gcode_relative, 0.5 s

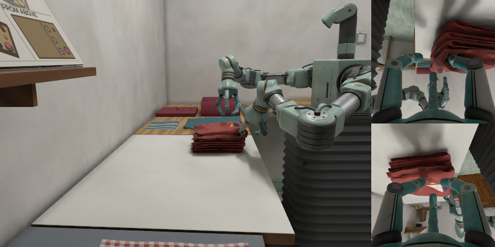R 476 -102 140, 4 49 -87, -77 57 29, 36, tips 0 -26 146, 22 13 147, -23 13 147. L 403 48 91, 16 -69 -71, 77 53 -35, 49, tips 0 33 147, 28 -16 147, -28 -16 147. Base. Camera 591 1302 368, 5 -98 -20, -100 -5 -2

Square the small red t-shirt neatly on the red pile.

T1 G91 G1 X24.3 Y9.3 Z7.3 A-7.9 B2.2 C1.4 S36.6
T2 G91 G1 X0.0 Y0.0 Z0.0 A0.0 B0.0 C0.0 S51.4
